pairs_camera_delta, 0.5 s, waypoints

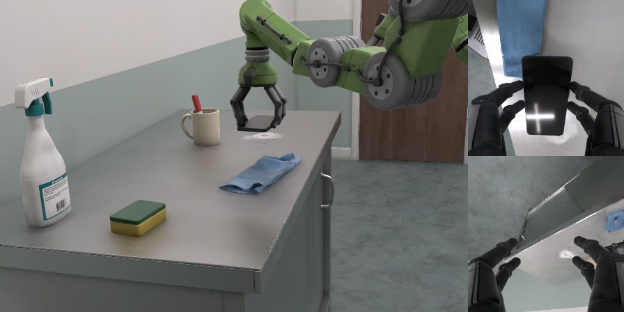R 371 -220 1438, -21 80 56, -78 21 -59, 90, tips 18 -53 147, 18 53 147, -18 53 147, -18 -53 147. L 63 -89 1407, 4 96 29, -94 -7 35, 71, tips 19 44 146, 18 -43 146, -18 -43 147, -18 44 146. Camera 400, -4 -96 -27

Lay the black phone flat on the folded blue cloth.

R: position x=+0 y=+0 z=+0 rotation rx=+0.1 ry=+0.0 rz=+0.0 thumb thumb_x=+0 thumb_y=-1 thumb_z=+0 index index_x=+0 index_y=+0 index_z=+0 middle middle_x=+0 middle_y=+0 middle_z=+0 ring ring_x=+0 ring_y=+0 ring_z=+0 | L: position x=-5 y=+75 z=-125 rotation rx=-0.4 ry=+7.1 rz=+1.9 grip=-15 thumb thumb_x=+0 thumb_y=-8 thumb_z=-1 index index_x=+0 index_y=+14 index_z=-1 middle middle_x=+0 middle_y=+14 middle_z=-1 ring ring_x=+0 ring_y=-14 ring_z=-1
